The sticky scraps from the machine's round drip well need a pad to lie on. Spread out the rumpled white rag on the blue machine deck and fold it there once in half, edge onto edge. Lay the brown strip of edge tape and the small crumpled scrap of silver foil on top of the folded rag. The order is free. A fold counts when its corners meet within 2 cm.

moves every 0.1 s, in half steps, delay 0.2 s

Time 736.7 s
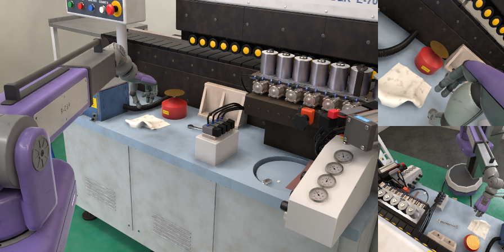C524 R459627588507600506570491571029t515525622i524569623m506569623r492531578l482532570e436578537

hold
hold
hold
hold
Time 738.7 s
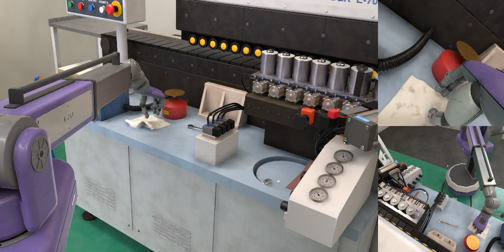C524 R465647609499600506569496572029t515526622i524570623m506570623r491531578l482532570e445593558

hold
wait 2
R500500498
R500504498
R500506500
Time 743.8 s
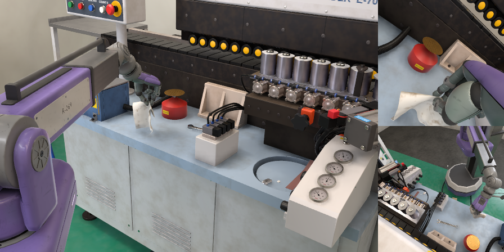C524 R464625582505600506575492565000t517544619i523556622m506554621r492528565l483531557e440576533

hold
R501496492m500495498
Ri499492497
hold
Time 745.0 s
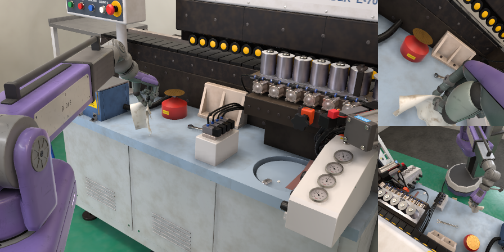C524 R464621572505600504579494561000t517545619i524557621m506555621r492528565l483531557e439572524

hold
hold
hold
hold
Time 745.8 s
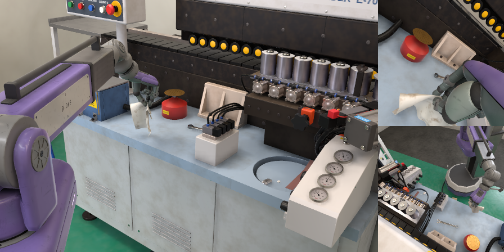C524 R464621572505600504579494561000t517545619i524557621m506555621r492528565l483531557e439572524

R522544516489500513500
R526538519493500507500
R530532521
R532528521500500502500
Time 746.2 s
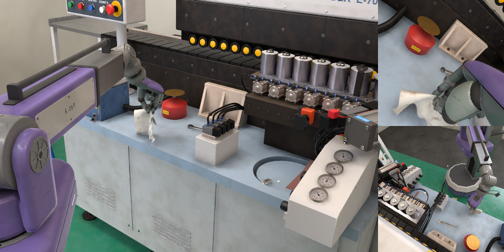C524 R467630574496600496579506561000t517545619i524557621m506555621r492528565l483531557e445577531

R534530524
R534528524
R534526526
R536520526502500496500
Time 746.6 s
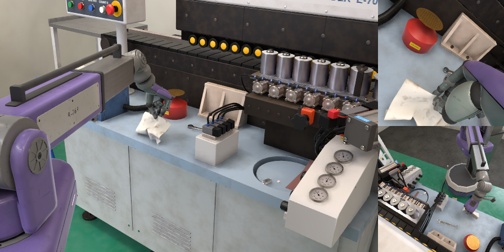C524 R473636579493600495578509561000t517545619i524557621m506555621r492528565l483531557e452582536

R537518528505500494500
R538516526505500492500
R535516528507500493500
R536514526
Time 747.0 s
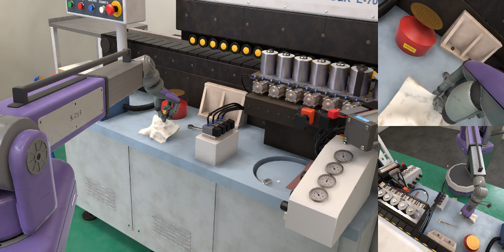C524 R480641584495600495579507562000t517545619i524557621m506555621r492528565l483531557e457586542

R532512523505500494500
R523506514
hold
hold
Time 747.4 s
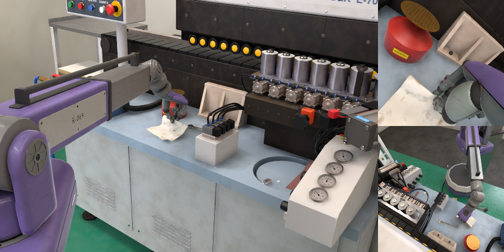C524 R487644590499600498579502562000t517545619i524557621m506555621r492528565l483531557e462590546

hold
R498500500502500500500
hold
R500498498
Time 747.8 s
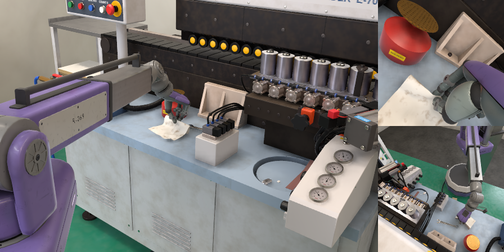C524 R488645591500600499579501562000t517545619i524557621m506555621r492528565l483531557e462591546

hold
hold
hold
R496510498502500498500
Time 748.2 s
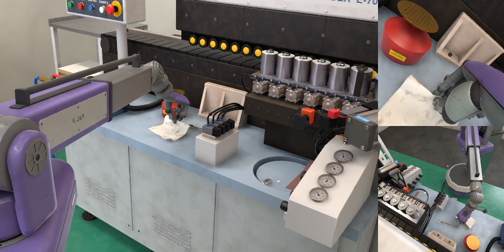C524 R488645591500600500579500562000t517545619i524557621m506555621r492528565l483531557e462591546

R494522497504500496500
R490528495505500494500
R491524493504500496500
R493514493
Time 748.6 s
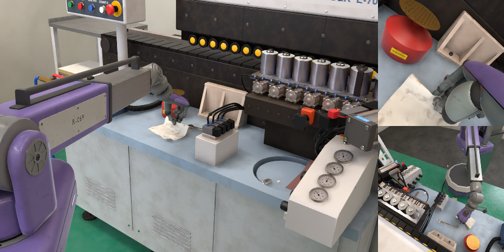C524 R487647591501600501579499562000t517545619i524557621m506555621r492528565l483531557e461594546

hold
hold
hold
hold
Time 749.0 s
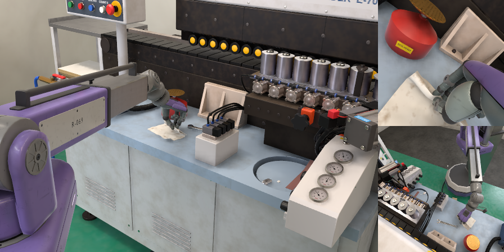C524 R486651590502600503579496562000t517545619i524557621m506555621r492528565l483531557e460597544

Rt501512494i498491497m499493497
R500500498t503523487i497485495m499488494r499501499
Rt504528482i496481493m499484492
R500502498t504529481m499485491r500501498
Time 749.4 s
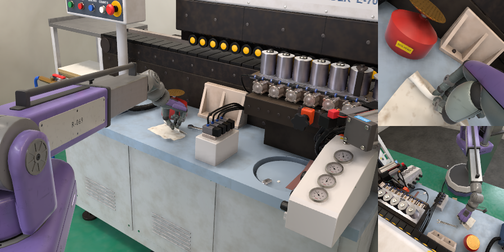C524 R486651590502600503579496562000t517545619i523557622m506554621r492528565l483531557e460597544

R500502498t504530481i496481492m499484491r500500498
R500500498t502524486i494486494m500490494r500500501l500500502
R500496498t499507496i497494498m500499499r500499505l501499506
R500494498t498492502i501503501m500508502r499502511l500501509
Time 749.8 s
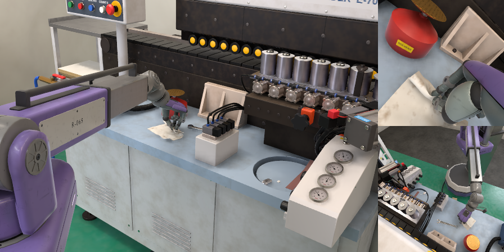C524 R486651590502600503579496562000t517545619i523556621m506552620r492529565l483531557e460598544

Rt496489502i502504501m499509502l499501511
R500496500t496488503i501505501m500510503
Rt498493502i501503501m500504501r500501503l499501505
Ri500501500r500501502
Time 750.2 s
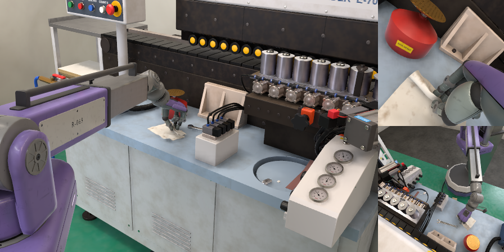C524 R486651590502600503579496562007t516538621i524560622m506559622r491531575l482532566e460597544

Rr500500501l500501502
R500500498t500497500i500502501m500502500
R500502498
Rt500496499
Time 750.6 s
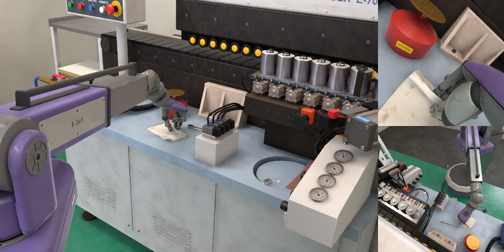C524 R486651590502600503579496562013t515533622i524561623m506562623r491531578l482532570e460597544

R500504498
Rt500493500i500503500m500503500
Rt501493501m500504500
Rt501493501m500505500
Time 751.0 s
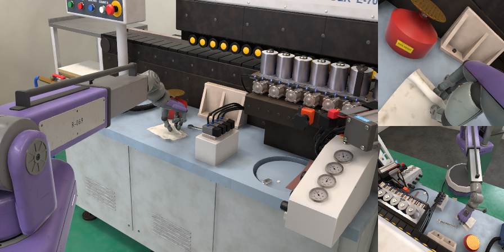C524 R486651590502600503579496562016t515532621i524564623m506563623r491531578l482533570e460597544

hold
Rt500491501i500504500m500506500
Rt500490501m500506500
Rt500490502i500503500
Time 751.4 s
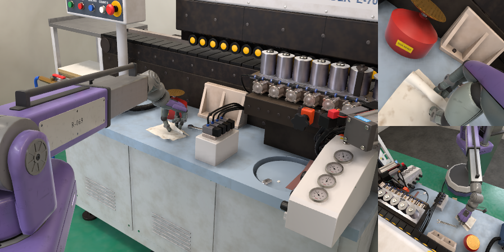C524 R486651590502600503579496562024t515528621i524566623m506568623r491531578l482533570e460598544

Rm500501500
Rt500490501i500504499m500501500
R500504498500500498500t500491501i500503499
hold
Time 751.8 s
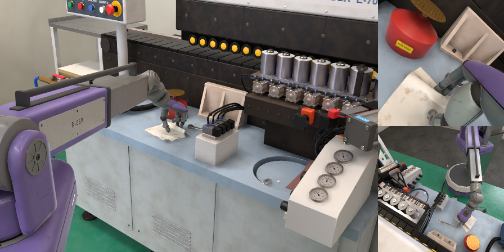C524 R486651590502600503579497562033t515523621i524570624m506573623r491531578l482533570e460597544

Rt500491501i500499500
R500502498t500507500i499494500m500495499r500500498l501499499
Rt501520495i498488498m499489497r500499496l501499497
Rt503533488i498482496m499483494l502499496
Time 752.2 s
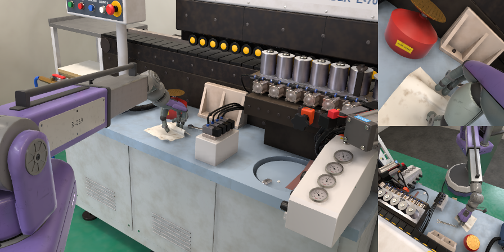C524 R486651590503600503579496562039t515519621i524572623m506574623r491531578l482533570e460597544

Rt504531487i498483495m499484494r500499497
R500498498t502514494i499493498m500493497l501500499
R500500498t499490505i501508502m501508503r500500501l500501502
R500502500t498476508i501516503m501518506r500501503l500500504
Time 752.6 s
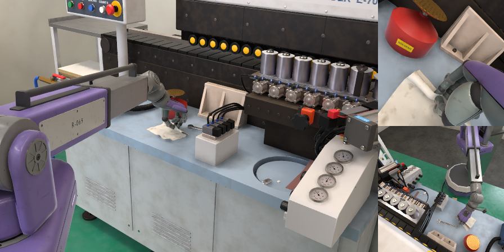C524 R486652590503600503579496562000t517545613i522557620m505558618r491530575l483531566e459598544

R500502500t498472508i502518502m501518505l500500504
R500504500t499481504i501518501l500501502
R500506498t499485503m500507501l500501502
Rt499486502i500502500
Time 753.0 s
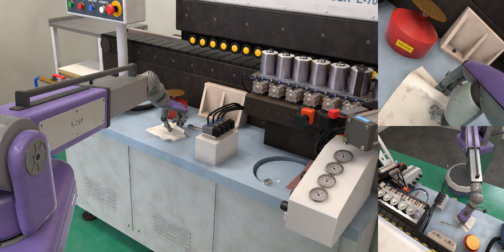C524 R486651590503600503579496562029t516529620i523573623m506573622r492531578l483531569e459598544

R498504498t499485503i500498501m500503501
Rt499485502i500497500
R500504498t499488502i500500501
Rt500502501i500498500m500496499r500500499
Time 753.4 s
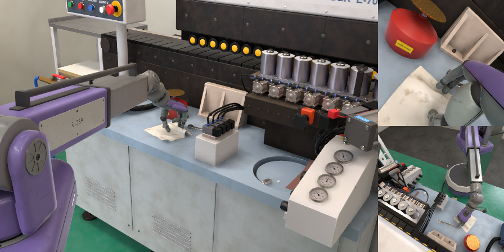C524 R486651590503600503579496562040t515522621i524578623m506578623r491531578l482532570e460598544

Rt501513498i499494499m500491498r500499496l501500497
Rt502525494i499488498m499486496l501499496
Rt500497501i500501500m500502500r499500500l500500501
R500502498t500487503r500500502
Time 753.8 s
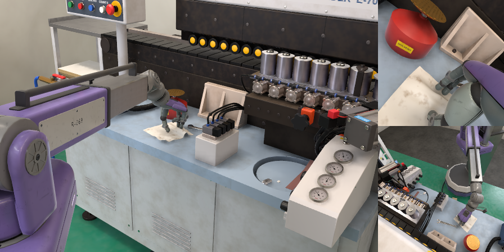C524 R486651590503600502579496562032t515525621i523573623m506572622r492531577l483532568e460597544

Rt499483504i501508501l500501502
Rt499486503l500501502
Rt499487502i500501500
R500502498t499487502
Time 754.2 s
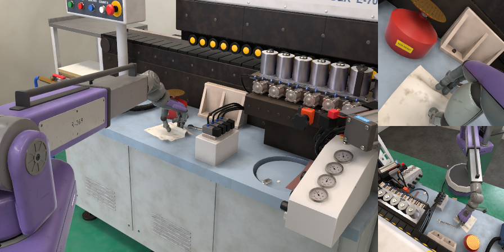C524 R486651590503600503579496562035t516526621i524576623m506576623r491531578l482532569e459598544

R498490498t499487501
R498476496t500489501
R493464487t500495500i500501499m500501500
R486458476t500501500i500503500m500503501
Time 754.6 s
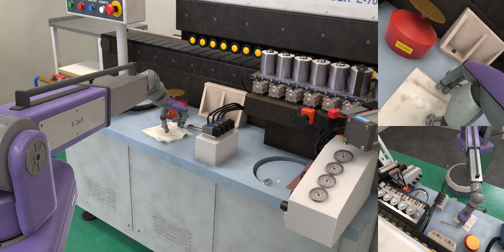C524 R486650590503600503579496562047t514514622i523576623m506576623r492531579l482532570e460597544

R474456459502500498500t500504500
R465456446502500496500t500502500i500504500m500504500
R460458440502500496500
R462460440502500496500
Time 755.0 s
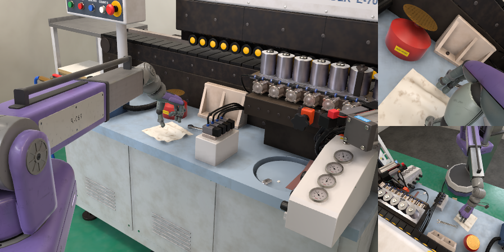C524 R483642584504600504579495562050t514514622i524579623m506579623r492531579l482532570e457591539

R465464446502500496500t501498500i500502500m500503500
R472470455i500502500
R481482472
R493492487500500500500
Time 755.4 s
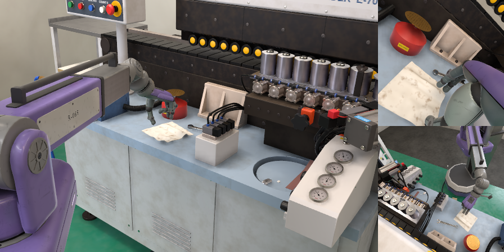C524 R476635573507600506578491562054t515513622i524582623m507582623r492531579l482532570e449585527

hold
hold
hold
R511514515498500502500
R520532536498500504500
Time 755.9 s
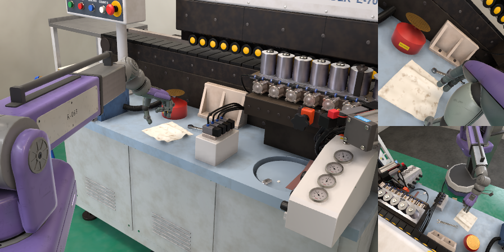C524 R474633571507600506578491562056t515512622i524583623m507583623r492531579l482532570e447583523

R529548553495498506500
R530550557
R525546547498498504500
R517540530
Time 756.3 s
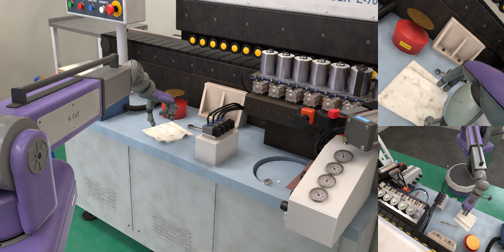C524 R477639577505600503578494562056t515512622i524583623m507583623r492531579l482532570e450587530

R511534513500498502500
R504530504
R500518500
hold
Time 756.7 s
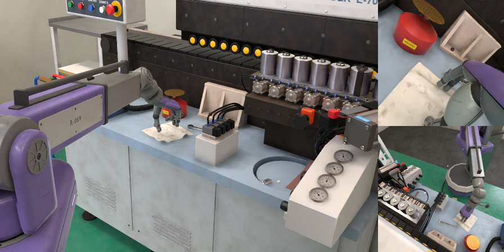C524 R481648584503600502578497563056t515512622i524583623m507583623r492531579l482532570e455594538

R500498498
hold
hold
R502500500498500502500
R504504500498500504500
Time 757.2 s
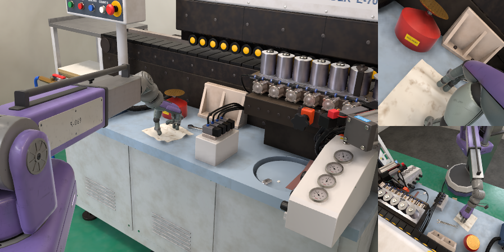C524 R481650584503600502577497563056t515512622i524583623m507583623r492531579l482532570e455597538

R504508500498500504500
R502508500
R500508500
R500506500t499500499
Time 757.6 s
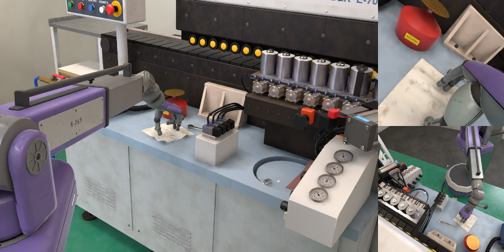C524 R481651584501600501577499563056t516512622i524583623m507583623r492531579l482532570e456597539

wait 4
Rt500501501i500497500m500498500
R500504498500500500500
Rt501509500i500494500m500495499r500499497l501499498
R500506498t501517498i499491500m500491499r500499496l501499496
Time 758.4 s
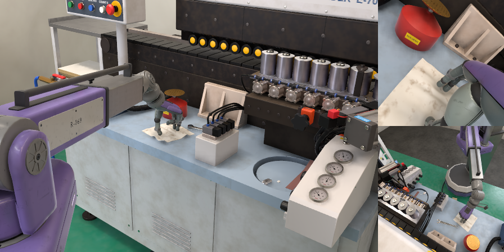C524 R481651585500600500577500563056t515512621i524583623m506583623r492531579l482532570e457597540

Rt501519497i499490500m500490499r500499496l502499496
Rt501516497i500492499m500491499r500499496l502499496
Rt501509498i500493499m500493499r500499496l501499496
Rt501508498i500491498m500492498r500499496l501499496
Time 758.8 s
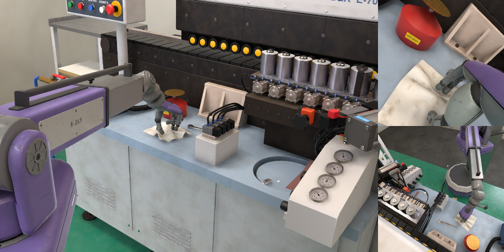C524 R481651585500600500577500563039t515521621i523575623m506576622r492530576l483531567e457597540

Ri500492499m500493499r500499496l501499496
R500504498t500502500m500496500r500499496l501500496
R500504498t499497502i500498500m500500501r500499496
R498506498t499495503i500500501r500499496
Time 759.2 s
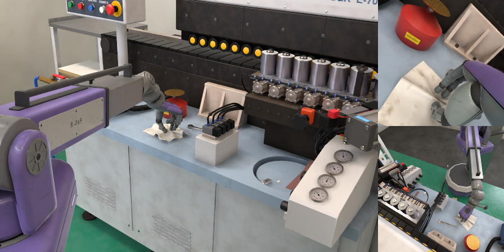C524 R481652585501600500577499563014t517536618i523566622m506565620r492529571l484530562e457597539

R498506498t499495502m500501501r500500497l500501500
Rt499496502r500501498l500501502
Rt499496501i500501500m500501501r500501500l500500502
Rt499495501i501503500m500503501r499501504l500500502
